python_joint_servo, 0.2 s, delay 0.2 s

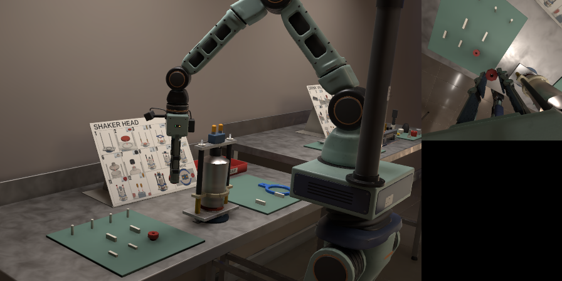R joints -11 35 16 106 -13 41 -11, 467 192 184, -1 0 -100, 71 -70 -1, 30. Torso joints 443. Base. Camera -506 1276 619, 60 -77 -22, -78 -63 7
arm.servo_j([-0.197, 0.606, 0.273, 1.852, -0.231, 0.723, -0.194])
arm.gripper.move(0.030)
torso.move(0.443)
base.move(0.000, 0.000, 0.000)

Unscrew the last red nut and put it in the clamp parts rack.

arm.servo_j([-0.377, 0.776, 0.060, 1.848, -0.083, 0.524, 0.432])
arm.gripper.move(0.027)
